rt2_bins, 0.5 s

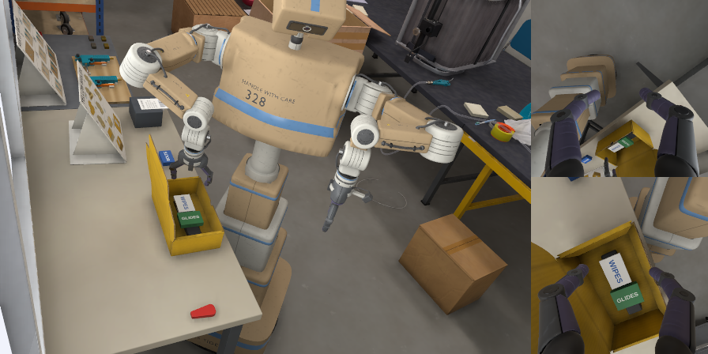R 246 -184 930, -25 -6 -97, -24 97 0, 91, tips 0 -55 146, 0 53 147. L 316 271 1038, 0 0 -100, 100 -2 0, 59, tips 0 38 146, 0 -37 146. Base. Camera 1356 193 1942, -77 -10 -62, -29 93 21

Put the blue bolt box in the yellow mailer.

0 128 128 128 128 128 128 69 128 128 128 128 128 128 128 128 128 128 128 128 136 128 128 128 128 128 128 131 166 74
